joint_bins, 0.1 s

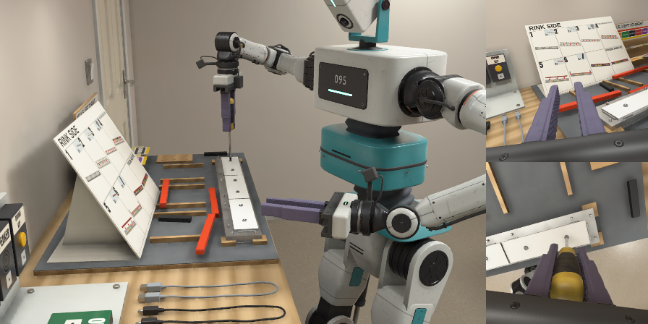R joints 92 101 -72 131 -77 105 77, 267 -412 151, 0 1 -100, -70 -71 0, 29. L joints -1 83 -34 119 -134 -27 16, 465 213 130, 69 -72 0, -72 -69 0, 24. Torso joints 398. Base. Camera 972 1128 531, -42 -86 -28, -90 44 -1

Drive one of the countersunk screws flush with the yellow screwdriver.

127 130 129 127 129 127 165 37 128 128 129 128 128 128 128 48 127 128 128 128
